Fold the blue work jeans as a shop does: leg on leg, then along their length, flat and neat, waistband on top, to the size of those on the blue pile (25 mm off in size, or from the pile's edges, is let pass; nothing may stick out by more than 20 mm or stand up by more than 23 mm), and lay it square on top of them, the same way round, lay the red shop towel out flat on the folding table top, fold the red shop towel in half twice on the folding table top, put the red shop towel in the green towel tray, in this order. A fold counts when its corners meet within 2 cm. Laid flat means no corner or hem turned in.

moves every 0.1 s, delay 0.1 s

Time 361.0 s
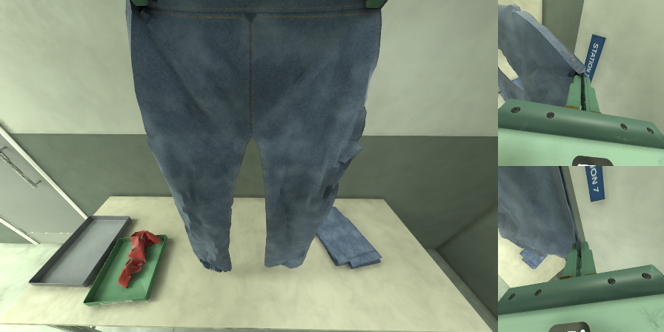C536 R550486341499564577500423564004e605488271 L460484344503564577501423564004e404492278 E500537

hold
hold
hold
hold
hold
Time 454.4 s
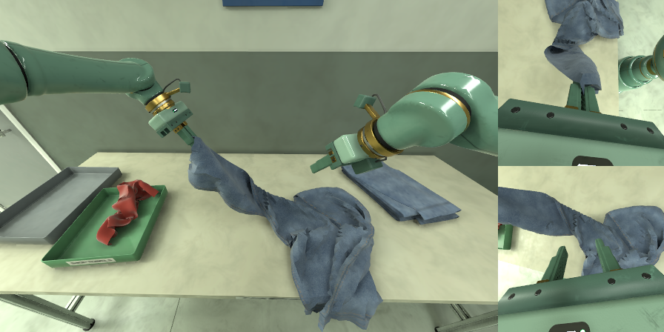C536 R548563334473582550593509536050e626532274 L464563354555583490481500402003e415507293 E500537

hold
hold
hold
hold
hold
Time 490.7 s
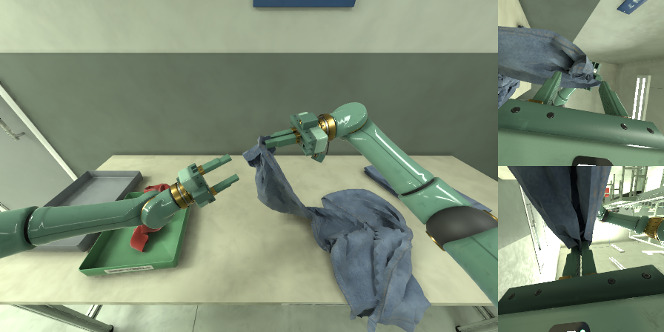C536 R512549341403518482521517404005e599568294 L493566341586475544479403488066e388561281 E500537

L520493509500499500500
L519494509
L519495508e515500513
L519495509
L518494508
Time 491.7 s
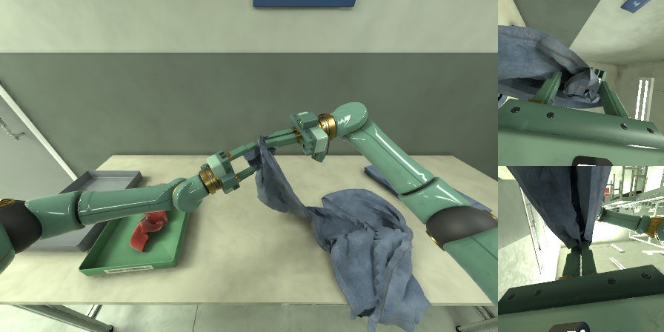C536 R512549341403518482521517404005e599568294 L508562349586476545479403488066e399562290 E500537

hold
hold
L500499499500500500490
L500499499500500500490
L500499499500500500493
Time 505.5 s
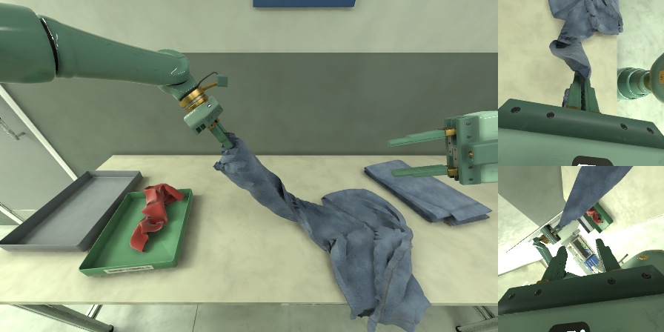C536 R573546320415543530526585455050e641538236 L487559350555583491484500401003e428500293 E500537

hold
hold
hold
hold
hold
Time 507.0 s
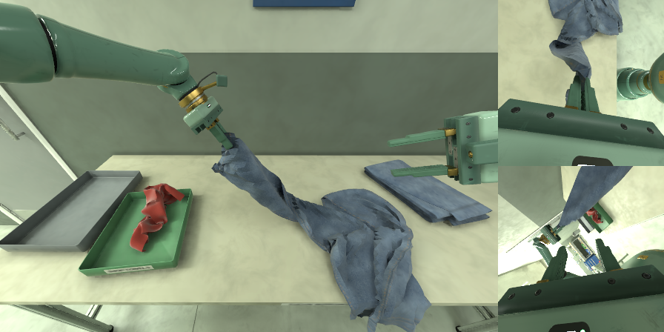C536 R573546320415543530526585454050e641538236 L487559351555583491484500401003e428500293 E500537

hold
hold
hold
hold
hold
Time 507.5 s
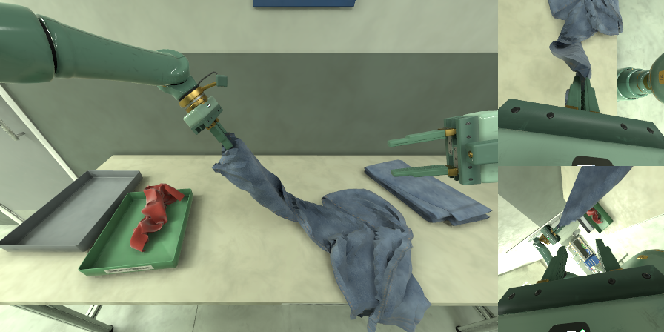C536 R573546320415543530526585454050e641538236 L487559351555583491484500401003e428500293 E500537

R491503503505498497500
R482507506511497494505
R477508506513497494500
R478507505514497494500 L499499500500501499500
R479507504514496493500
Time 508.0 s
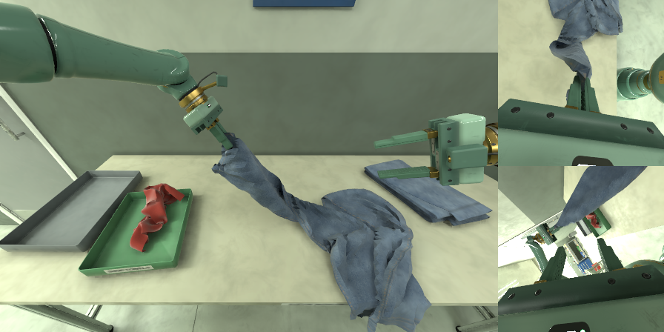C536 R566549322417544533534589468055e641545241 L487559350555583491484500401003e428500293 E500537

R480507504514497493500e496518514 L500499499500500500500
R480507504513497494500
R479507503513497494500
R479506504513497493500
R478506504514497493504
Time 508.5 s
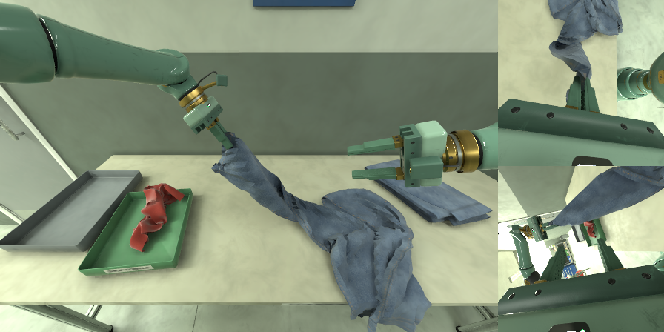C536 R555553324420545539546588494055e638554249 L487559350555583491483500401003e428500293 E500537

R478507504514496493500
R478508504513496494500
R478507504513497494500
R478507504514497493500
R479506504514497493500
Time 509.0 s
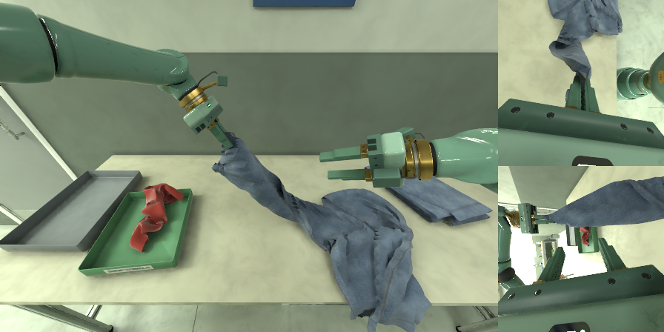C536 R543557326422544545556581518059e634560257 L487559350555583491483500401003e428500293 E500537

R479507504513497494500
R479507504513497494500
R478506503514496493504
R478505503514496493500
R478505503513497494500
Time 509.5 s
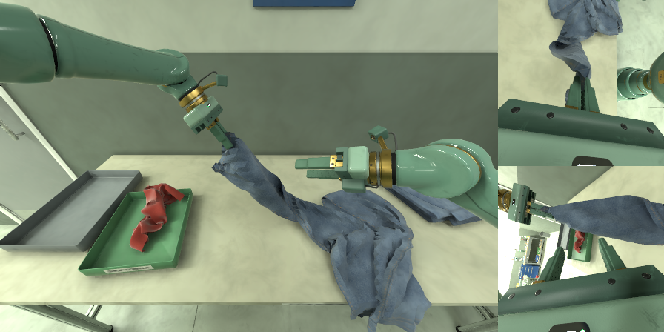C536 R532561329424541551563566541063e628566266 L487559350555583491483500401003e428500293 E500537

R478506504513497494500
R479507506514497493500
R479507506514497493500
R479507505513497494500
R479506503513496494500
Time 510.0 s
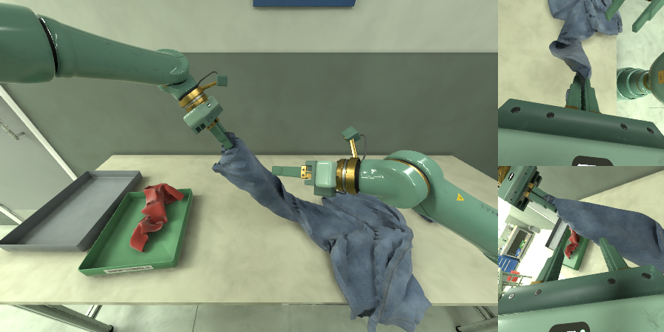C536 R520565332426537556567545559063e620572274 L487559350555583491483500401003e428500293 E500537

R479505502513496493504
R479506503513497493500
R479507505513497494500
R479508505514497494500
R478507505514496494500e485506510
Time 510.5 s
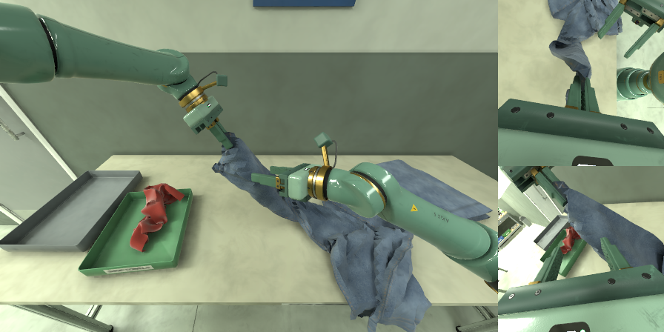C536 R509569334426531559566521572067e612577280 L487559350555583491483500401003e428500293 E500537

R478506505513496493500
R480506505512497494500e479517506
R488504503508498496500e483520500
hold
hold
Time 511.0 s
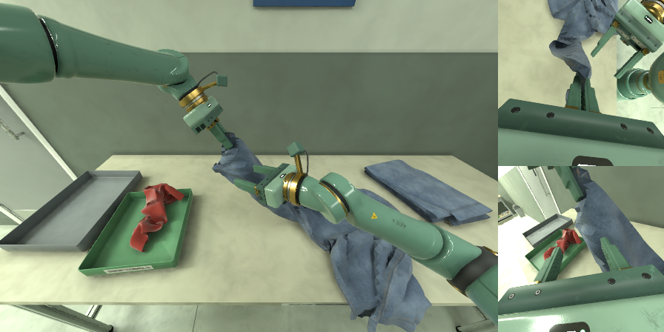C536 R500572337425527561563500577067e604583282 L487559350555583491483500401003e428500293 E500537

hold
hold
hold
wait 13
L499500500496496497500
L498501500493491494500
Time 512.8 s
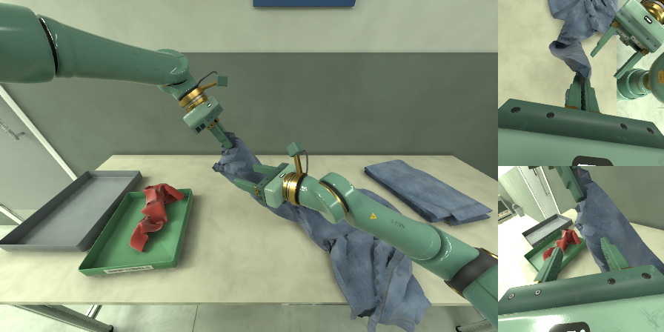C536 R500572337425527561563500577067e604583282 L487559350555583491484499401003e427500293 E500537

L497501501492489493500
L497501501491489494500
L497501501491489494500
L497501501491489493500
L497501501491489493500
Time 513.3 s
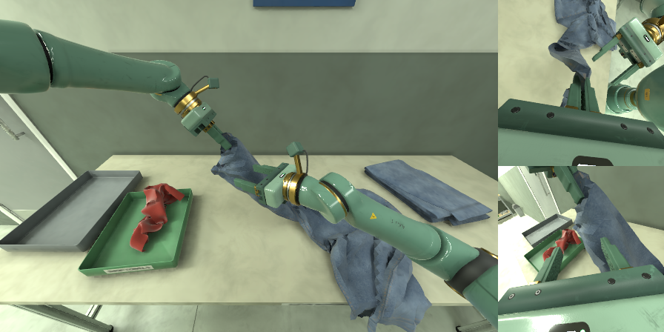C536 R500572337425527561563500577067e604583282 L487560351566574490503484401003e422503293 E500537

L497501501491489493500
L497501501492490494500
L497500501492489494500
L498501501491489493500
L497501501491489493500
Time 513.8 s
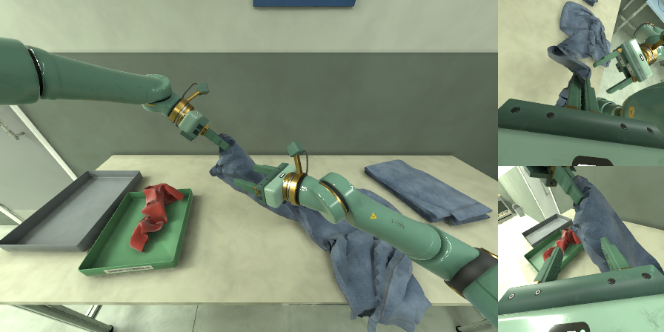C536 R500572337425527561563500577067e604583282 L486561352576564493519468407003e417506293 E500537

L497501501491489493500
L497501501491489494500
L498501501491489493500
L497501502492489493500e487507498
L497501502491489493500
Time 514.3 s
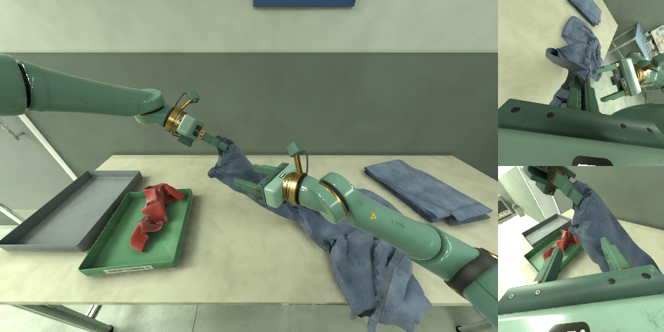C536 R500572337425527561563500577067e604583282 L485561353585553500532450420003e411508292 E500537

L496501502491489494500
L496501502491489494500
L496501503492489493500
L496501503492489493500
L496501502491489494500
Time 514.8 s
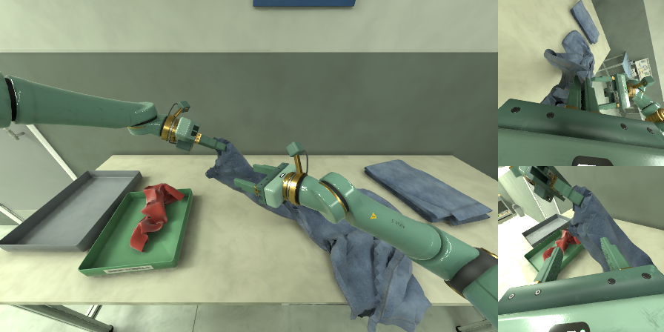C536 R500572337425527561563500577067e604583282 L483562355590543510539434436003e405511290 E500537

L496501502491490494500
L496501502492490494500
L496501503491489493500
L495501503491489493500
L494502502491489493500
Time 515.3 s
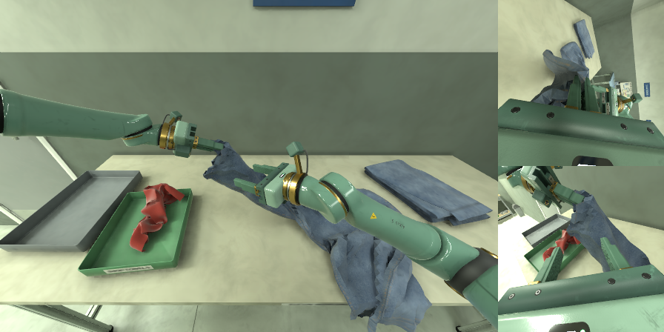C536 R500572337425527561563500577067e604583282 L482563357591535521541420457003e401513288 E500537

L494502502492489494500
L495502502492489494500
L496501503491489494500
L496502503491489493500
L495502503491489493500
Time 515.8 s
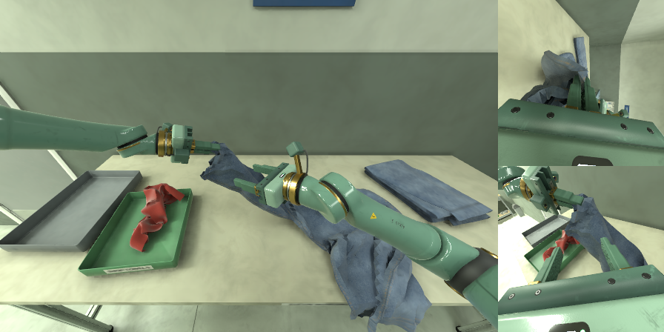C536 R500572337425527561563500577067e604583282 L479564359589529534538410478003e396516285 E500537

L495502502491489494500
L496501502492490494500
L498501501495493496500
L499500500
hold
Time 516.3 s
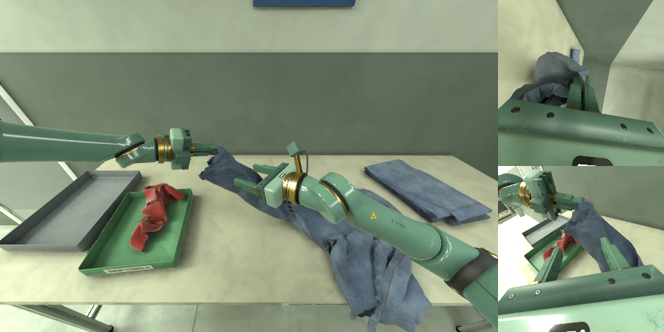C536 R500572337425527561563500577067e604583282 L478565360586526544531405496003e392519284 E500537

hold
hold
hold
hold
hold
hold
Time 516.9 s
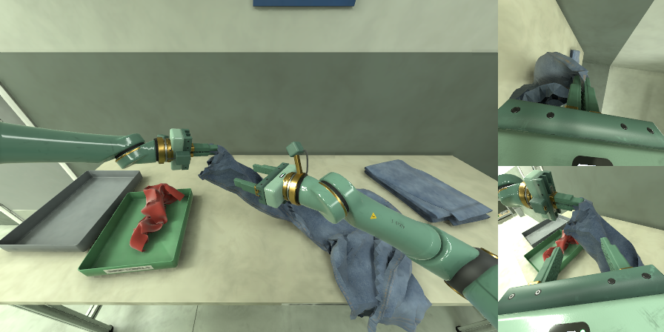C536 R500572337425527561563500577067e604583282 L477565360586526544531405496003e392519284 E500537

hold
hold
hold
hold
hold
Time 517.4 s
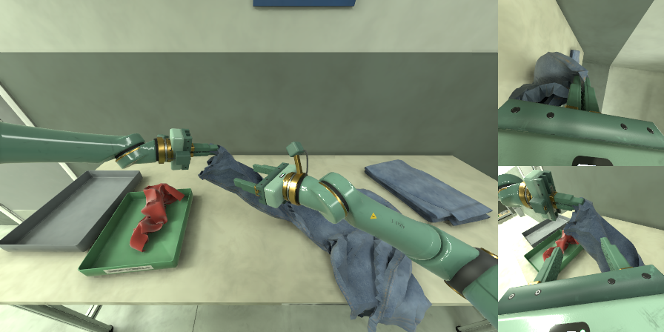C536 R500572337425527561563500577067e604583282 L477565360586526544531405496003e392519284 E500537

R511508496501501501503e503515484 L510499500504499503500
R521516493501503502497e509525469 L521500500507498507500
R527519492502503502500e513522464 L527500499508498508500
R526518492502503502500 L526500500508498508500
R525518492502502502500e517510466 L524501500508498508500
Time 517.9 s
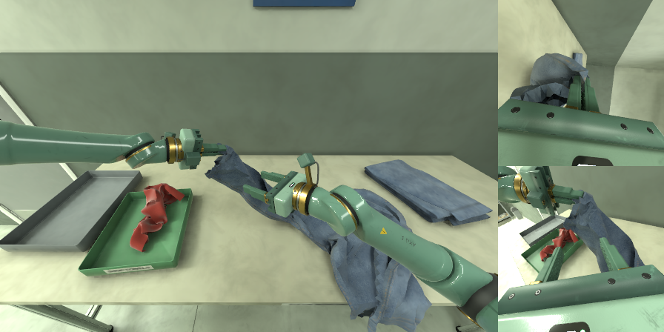C536 R508578335427524564566500575064e610591269 L486565361582529549540409488003e394524287 E500537

R526516492502502502500e514511463 L525501500509498508500
R528515492502503502500e511512461 L524500500509497508500e506533510
R529517492502503502497e509511460 L523499500509497508500
R528518493502503501507e507509461 L524498500509497508500
R525517495502503501500e505506466 L522499501508498507500e516514511
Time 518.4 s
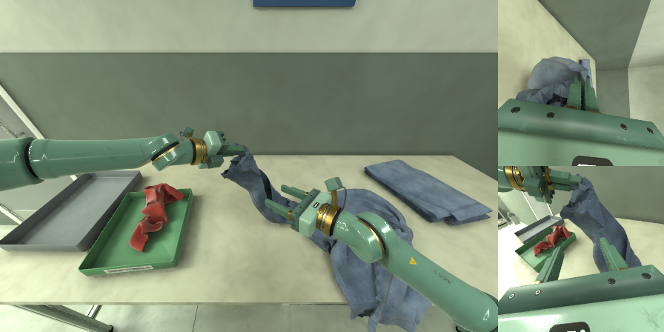C536 R523587331429519568569500572061e616596248 L500566361575534557554419477003e398537293 E500537

R516511497 L514498500505499504500
hold
hold
hold
L500500500500500501500
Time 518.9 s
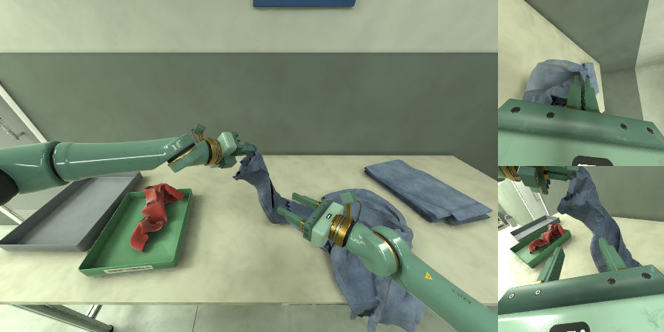C536 R529591330430518570571500571061e618596243 L505566361572534560558423473003e401540294 E500537

hold
hold
hold
hold
L500499499
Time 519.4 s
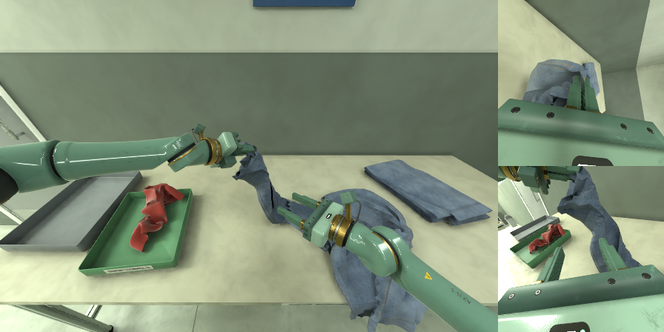C536 R529591330430518570571500571061e618596243 L505567361572535560559424473003e401539295 E500537

hold
B495498500
B487493500
B478488500
B470484500
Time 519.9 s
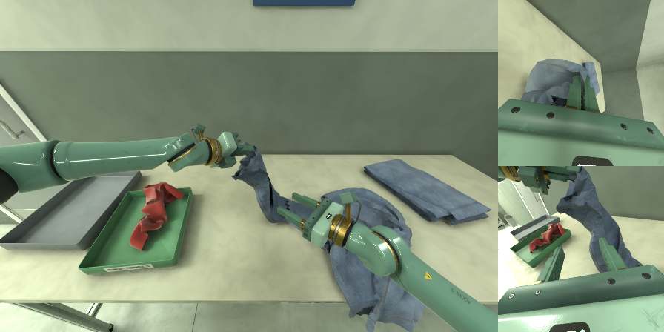C536 R529591329430518570571500571061e619596241 L505567361572535560559424473003e403539292 E500537

B463480500
B457477500
B453475500
B452474500
B452473500
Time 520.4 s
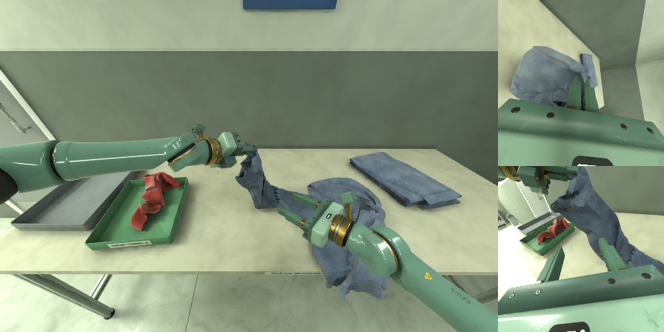C536 R529591330430518570571500571061e619596241 L505566361572535560559424473003e403539292 E500537

B453474500
B457477501
B462480501
B471484500
B479488500
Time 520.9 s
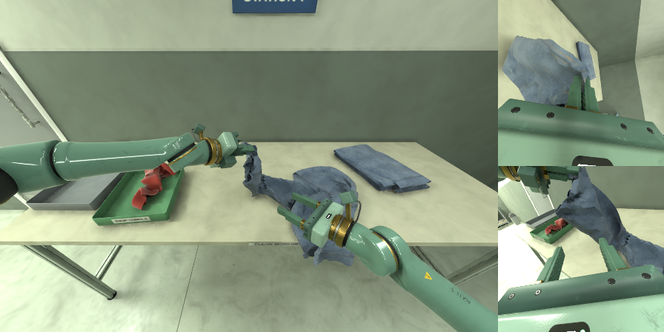C536 R529591330430517570571500571061e618596242 L505566361572535560559424473003e402539294 E500537

B488493500
hold
hold
hold
hold
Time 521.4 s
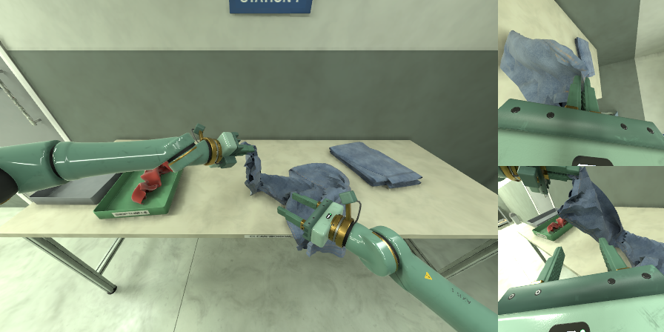C536 R529591330430518570571500571061e618596243 L505567361572535560559424473003e401539294 E500537

hold
hold
hold
hold
hold
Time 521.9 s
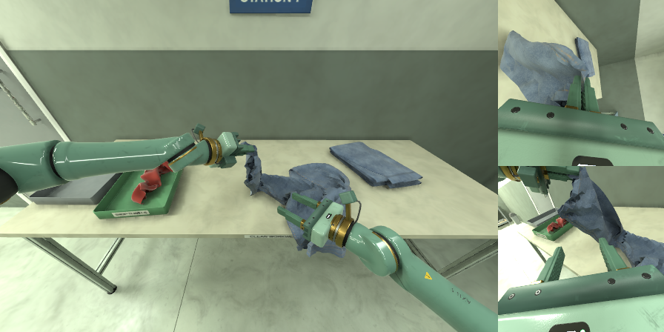C536 R529591330430518570571500571061e618596243 L505567361572535560559424473003e401539294 E500537

hold
hold
hold
hold
hold
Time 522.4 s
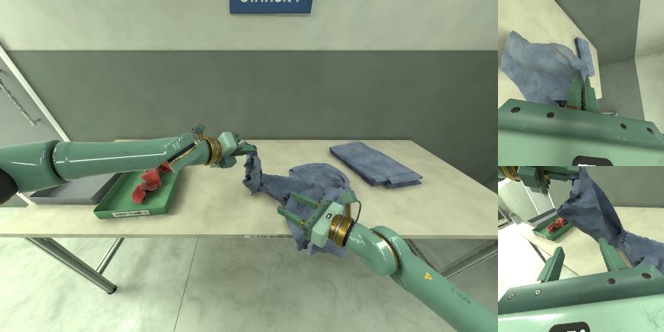C536 R529591330430518570571500571061e618596243 L505567361572535560559424473003e401539295 E500537

hold
hold
hold
R496495495503498503503e498502496
R492492491505495507500e498503494
R490491490506494508495
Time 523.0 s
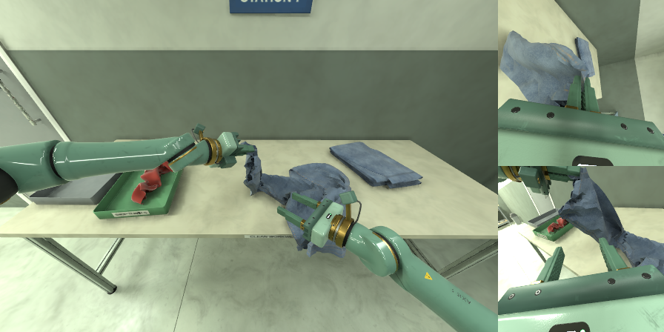C536 R528590328428514568569500572064e617597242 L505567361572535560559424473003e401539295 E500537

R491491491506494508494
R490490490507493508500
R490490490507493508500
R490491491506494508500
R491491492506494508500
